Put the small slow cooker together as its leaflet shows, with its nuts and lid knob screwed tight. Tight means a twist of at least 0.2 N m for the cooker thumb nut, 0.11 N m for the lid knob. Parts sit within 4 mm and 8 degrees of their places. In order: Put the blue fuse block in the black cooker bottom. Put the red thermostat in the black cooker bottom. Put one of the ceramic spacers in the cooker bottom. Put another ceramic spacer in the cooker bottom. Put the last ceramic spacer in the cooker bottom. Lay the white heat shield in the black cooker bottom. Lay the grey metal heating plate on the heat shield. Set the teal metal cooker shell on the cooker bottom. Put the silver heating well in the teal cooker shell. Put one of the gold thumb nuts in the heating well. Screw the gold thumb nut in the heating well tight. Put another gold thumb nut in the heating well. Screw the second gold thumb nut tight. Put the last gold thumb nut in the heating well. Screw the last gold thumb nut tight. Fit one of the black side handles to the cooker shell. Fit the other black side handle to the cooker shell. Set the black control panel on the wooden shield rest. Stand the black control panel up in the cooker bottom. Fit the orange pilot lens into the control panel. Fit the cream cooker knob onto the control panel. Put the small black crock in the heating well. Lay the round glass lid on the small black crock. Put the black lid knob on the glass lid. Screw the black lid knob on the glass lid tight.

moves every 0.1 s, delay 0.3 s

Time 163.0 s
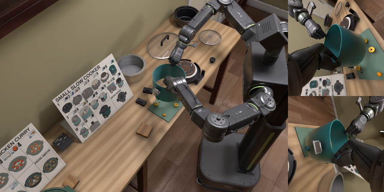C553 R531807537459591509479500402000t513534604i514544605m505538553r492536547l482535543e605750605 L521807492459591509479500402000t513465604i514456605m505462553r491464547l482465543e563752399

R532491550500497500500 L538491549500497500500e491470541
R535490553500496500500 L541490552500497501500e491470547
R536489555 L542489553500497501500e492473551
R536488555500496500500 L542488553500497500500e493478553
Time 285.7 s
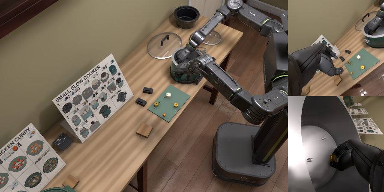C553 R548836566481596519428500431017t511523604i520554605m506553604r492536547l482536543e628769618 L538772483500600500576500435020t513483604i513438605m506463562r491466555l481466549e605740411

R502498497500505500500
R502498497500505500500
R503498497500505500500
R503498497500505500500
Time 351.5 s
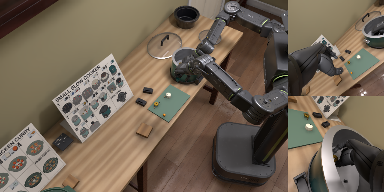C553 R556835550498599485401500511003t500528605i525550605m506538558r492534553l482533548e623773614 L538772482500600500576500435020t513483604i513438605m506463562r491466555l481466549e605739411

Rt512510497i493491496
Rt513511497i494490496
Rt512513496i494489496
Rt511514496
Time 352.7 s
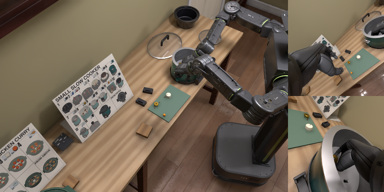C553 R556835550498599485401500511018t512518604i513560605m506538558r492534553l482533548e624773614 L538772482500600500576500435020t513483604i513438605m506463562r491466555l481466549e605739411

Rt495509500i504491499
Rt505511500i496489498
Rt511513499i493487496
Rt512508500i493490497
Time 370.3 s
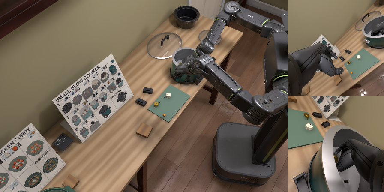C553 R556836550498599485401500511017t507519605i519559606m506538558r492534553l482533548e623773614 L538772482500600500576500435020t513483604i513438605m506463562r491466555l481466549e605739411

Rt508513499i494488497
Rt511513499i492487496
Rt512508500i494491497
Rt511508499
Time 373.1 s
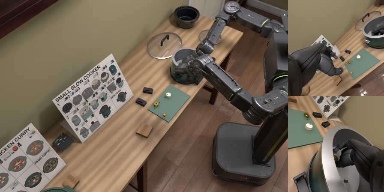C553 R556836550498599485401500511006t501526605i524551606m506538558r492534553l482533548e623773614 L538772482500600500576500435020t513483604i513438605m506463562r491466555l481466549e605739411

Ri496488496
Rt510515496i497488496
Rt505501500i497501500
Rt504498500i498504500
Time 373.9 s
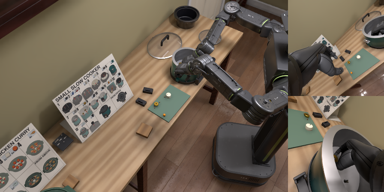C553 R556836550498599484401500511016t514520605i512558606m506538558r492534553l482533548e623773614 L538772482500600500576500435020t513483604i513438605m506463562r491466555l481466549e605739411

Rt485507500i513493500
Rt492509500i507492500
Rt501511500i499490499
Rt509513499i494488497
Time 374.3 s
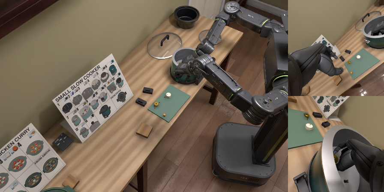C553 R556836550498599485401500511014t500521605i525557605m506538558r492534553l482533548e623773614 L538772482500600500576500435020t513483604i513438605m506463562r491466555l481466549e605739411

Rt511513498i493488496
Rt512508499i494491497
Ri494491497
Rt512508498i494491496
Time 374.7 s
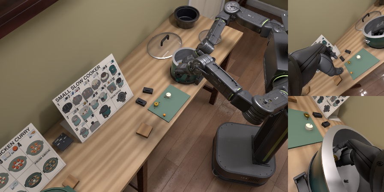C553 R556836550498599485401500511003t499528605i526550605m506538558r492534553l482533548e623773614 L538772482500600500576500435020t513483604i513438605m506463562r491466555l481466549e605739411

Rt512509498i493491496
Rt513510497
Rt513512497i494490496
Rt512513496i495489496
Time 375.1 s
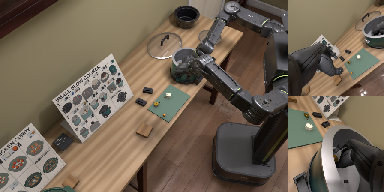C553 R556836550498599484401500511007t502525605i522552605m506538558r492534553l482533548e623773614 L538772482500600500576500435020t513483604i513438605m506463562r491466555l481466549e605739411

Rt511514496
hold
Rt504499499i498503500
Rt503496499i498505500
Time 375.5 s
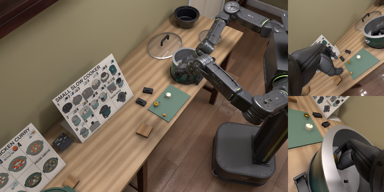C553 R556836549498599484401499511012t510522605i514555605m506538558r492534553l482533548e623773614 L538772482500600500576500435020t513483604i513438605m506463562r491466555l481466549e605739411

Rt500496500i499505500
Rt494498500i505502500
Rt488502500i512498500
Rt485507500i515494500
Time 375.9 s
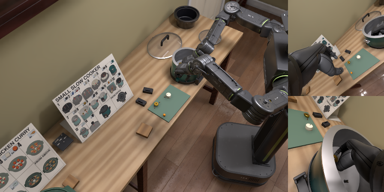C553 R556836550498599484401500511017t513519604i512559605m506538558r492534553l482533548e623773614 L538772482500600500576500435020t513483604i513438605m506463562r491466555l481466549e605739411

Rt489508500i510492500
Rt497510500i502491499
Rt506512499i495489497
Rt511513498i493487496
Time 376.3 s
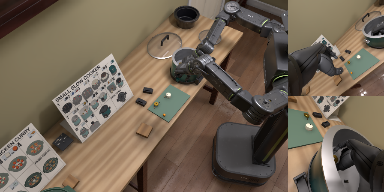C553 R556836550498599485401500511011t498523605i527555606m506538558r492534553l482533548e623773614 L538772482500600500576500435020t513483604i513438605m506463562r491466555l481466549e605739411

Rt512508499i494491497
hold
Rt512508499i494491497
Rt512509498i494491496
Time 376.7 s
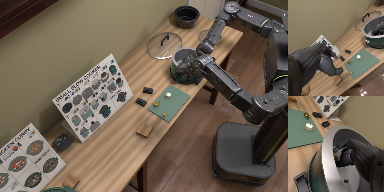C553 R556836550498599485401500511003t500528605i525550605m506538558r492534553l482533548e623773614 L538772482500600500576500435020t513483604i513438605m506463562r491466555l481466549e605739411

Rt513510498i493491496
Rt513510497i493491496
Rt513512496i494490496
Rt513513496i496489496
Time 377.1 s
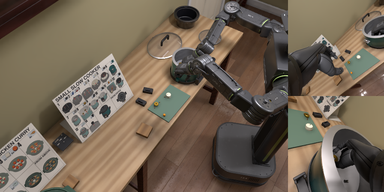C553 R556836549498599484401500511007t502525605i521552605m506538558r492534553l482533548e623773614 L538772482500600500576500435020t513483604i513438605m506463562r491466555l481466549e605739411

hold
Rt507499500i497502500
Rt506496500i497505500
Rt505496500i498505500
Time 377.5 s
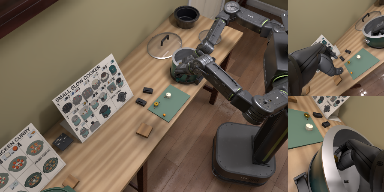C553 R555836549498599484401499511011t508523605i515554605m506538558r492534553l482533548e623773614 L538772482500600500576500435020t513483604i513438605m506463562r491466555l481466549e605739411

Rt498497500i502503500
Rt490500500i509500500
Rt485505500i514496500
Rt486508500i513493500
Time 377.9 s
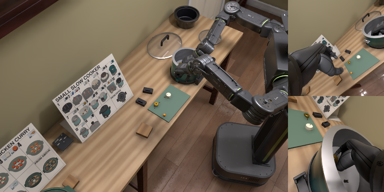C553 R556836550498599484401500511017t513519605i513560605m506538558r492534553l482533548e623773614 L538772482500600500576500435020t513483604i513438605m506463562r491466555l481466549e605739411

Rt494509500i506492500
Rt503511499i498489498
Rt510513499i493487496
Rt513509500
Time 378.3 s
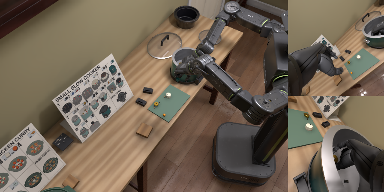C553 R556836550498599485401500511009t497524605i528554606m506538558r492534553l482533548e623773614 L538772482500600500576500435020t513483604i513438605m506463562r491466555l481466549e605739411

hold
Rt512507499i494492497
Rt512508498
Rt513508498i493491496
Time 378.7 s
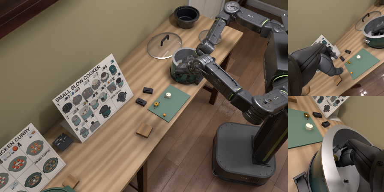C553 R556836550498599485401500511003t500528605i525550605m506538558r492534553l482533548e623773614 L538772482500600500576500435020t513483604i513438605m506463562r491466555l481466549e605739411

Rt514509497i494491496
Rt515510497i494491496
Ri495490496
Rt514512497i495489496
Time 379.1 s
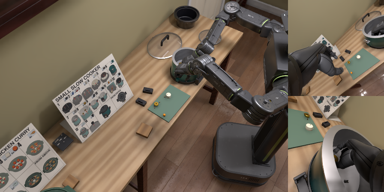C553 R556836549498599484401500511006t501526604i521552605m506538558r492534553l482533548e623773614 L538772482500600500576500435020t513483604i513438605m506463562r491466555l481466549e605739411

Rt511512497i497489496
Rt510507499i498494498
Rt509499500i498502499
Rt509495501i497506500
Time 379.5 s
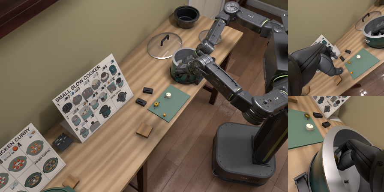C553 R555836549498599484401499510010t503523604i515554605m506538558r492534553l482533548e623773614 L538772482500600500576500435020t513483604i513438605m506463562r491466555l481466549e605739411

Ri498505500
hold
hold
hold
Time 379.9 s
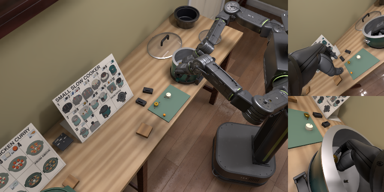C553 R556836550498599484401500511017t511519605i513559605m506538558r492534553l482533548e624773614 L538772482500600500576500435020t513483604i513438605m506463562r491466555l481466549e605739411

hold
Rm500499503r500500501l500500501
Rm500499504r500500502
Rl500500501
R501496500500498500500r500500502l500500501
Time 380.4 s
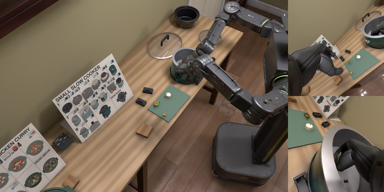C553 R556836550498599485401500511018t512518605i513560605m506537559r492534553l482533548e623773614 L538772482500600500576500435020t513483604i513438605m506463562r491466555l481466549e605739411

R502491501500495500500
R502489502500490501500
R502490504500484500500
R501493506500479500500
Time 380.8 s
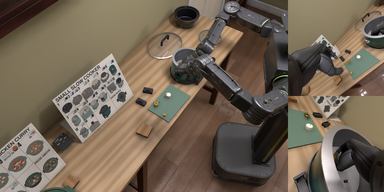C553 R556835550498599485400500509018t512518605i513560605m506537562r492534555l482533549e624773614 L538772482500600500576500435020t513483604i513438605m506463562r491466555l481466549e605739411

R501495507500476500500
R501496507499475500500
R501496507499476500500e505492504
R501497506499479500500
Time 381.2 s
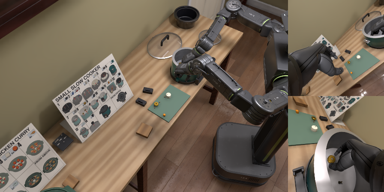C553 R556833551502599485401500489018t512518605i513560605m506537562r492534556l482533550e626771616 L538772482500600500576500435020t513483604i513438605m506463562r491466555l481466549e605739411

R501497504500483501500
R501498503500488501500
hold
hold
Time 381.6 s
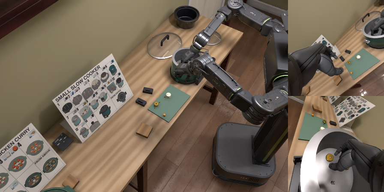C553 R556832553505599485406500466018t512518605i513560605m506537562r492534556l482533550e628769618 L538772482500600500576500435020t513483604i513438605m506463562r491466555l481466549e605739411

hold
hold
hold
hold
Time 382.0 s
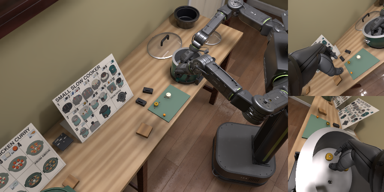C553 R556831553506599485408499460018t512518605i513560605m506537562r492534556l482533550e629768618 L538772482500600500576500435020t513483604i513438605m506463562r491466555l481466549e605739411

Rt500496500i501505501m499500505
Rt500487501i500515502m499504520
Rt500478500i505523500m498521537
Rt501477499i505519499m498548537
Rt501484498i505514497m500547522
Rt500491498i504507498m502528506
Ri502503499m502513499
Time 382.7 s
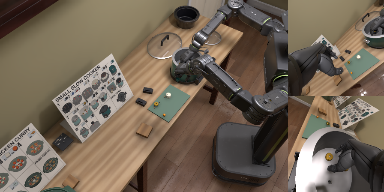C553 R556832553506599485408499460048t512502606i515579607m503546592r492534556l482533550e629768618 L538772482500600500576500435020t513483604i513438605m506463562r491466555l481466549e605739411

hold
Rt500504501i500498500m501497500
Rt500510501i500492500m501488500
Rt500512501i500489500m500488500
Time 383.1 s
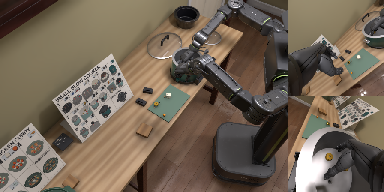C553 R556832553506599485408499460081t513490603i520587605m505587605r492534556l482533550e629768618 L538772482500600500576500435020t513483604i513438605m506463562r491466555l481466549e605739411

Rt500513500m500488500
Rt500511500i501492499m500488500
Rt500512500i500489500m500488500
Rt500511500i500488500m500495500
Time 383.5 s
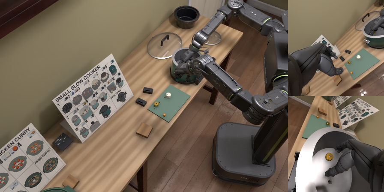C553 R556832553506599485408499460064t513500605i519577606m505577605r492534556l482533550e629768618 L538772482500600500576500435020t513483604i513438605m506463562r491466555l481466549e605739411

Rt500504500i500495500m500495500
Rt500503500i500496500
Ri500499500m500498500
Rt500506499i500496499m500497499r500500498l500500499
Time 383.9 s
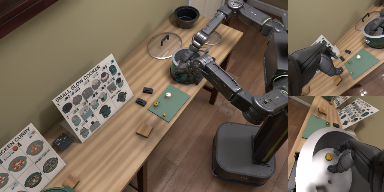C553 R556832553506599485408499460038t513514605i520565605m505565605r492534556l482533550e629768618 L538772482500600500576500435020t513483604i513438605m506463562r491466555l481466549e605739411

Rt500501500i500499500m500499500r499500500l500499500
Rt500505499i500497499m500497499r500500499
Rt500499500i500501500m500501500r500500501
hold
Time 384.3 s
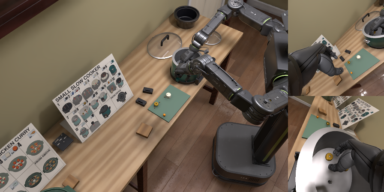C553 R556832553506599485408499460030t513518604i520561605m505560605r492534555l482533550e629768618 L538772482500600500576500435020t513483604i513438605m506463562r491466555l481466549e605739411

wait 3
R501499498
R500501492500499500500
R500502487
R500506487
R500508491
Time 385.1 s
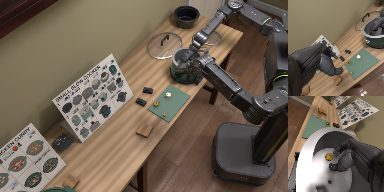C553 R556832553506599485408499460032t512517604i520562605m505562605r492534556l482532550e628768618 L538772482500600500576500435020t513483604i513438605m506463562r491466555l481466549e605739411

R501510495
R501509498
R501506499500500500500
R501503500
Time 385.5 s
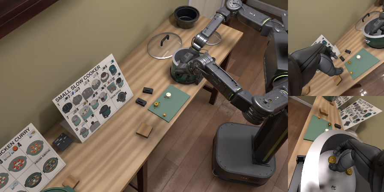C553 R556834549506599485409500460032t512517604i520562605m505562605r492534556l482532550e626770616 L538772482500600500576500435020t513483604i513438605m506463562r491466555l481466549e605739411

hold
hold
hold
Rt500503500i500498500m500497500
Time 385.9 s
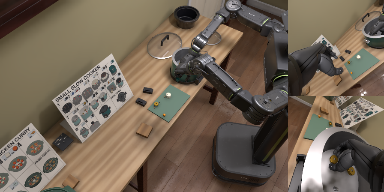C553 R556836549506599485409500460032t512517604i520562605m505562605r492534556l482532550e626771616 L538772482500600500576500435020t513483604i513438605m506463562r491466555l481466549e605739411

Rt500508500i500492500m500492500
Rt500511500i500490500m500489500
Rt500505500i500494500m500495500
Rt501509497i499499499m500498498r500500499
Rt503522491i499494497m499492495r500500497l501501498
Rt504533485i498488495m499486493
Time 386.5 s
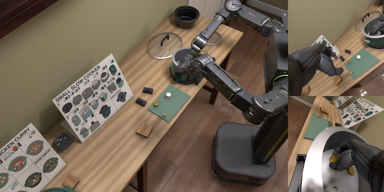C553 R556836549506599485409500460021t512522605i520555605m505556606r492534556l482532550e626771616 L538772482500600500576500435020t513483604i513438605m506463562r491466555l481466549e605739411

Rt504531486
Rt504531486i498485496m500484494r500500498l500500498
Ri498485495r500500498
Rr500500498l500500498
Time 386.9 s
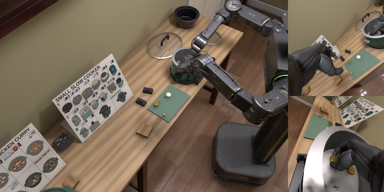C553 R556836549506599485409500459018t513524604i520555604m504556604r492534553l482533548e626771616 L538772482500600500576500435020t513483604i513438605m506463562r491466555l481466549e605739411

Rt504532485r500500498l500501498
hold
Rr500500498l500501498
hold
R501499499500501500500
R501499499500504500500r500501499l500501499
R501499499500508500500
R501499500500511500500e498499498
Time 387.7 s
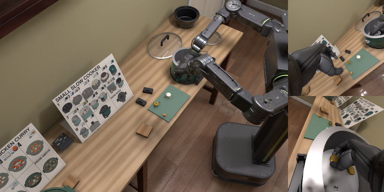C553 R556836549506599485409500460018t513524604i520554604m505555605r492534549l482534544e626771616 L538772482500600500576500435020t513483604i513438605m506463562r491466555l481466549e605739411

R501499500500513500500
R501499500500513500500m499484493r499501499
R501499500500514500500
R500499500500514500500
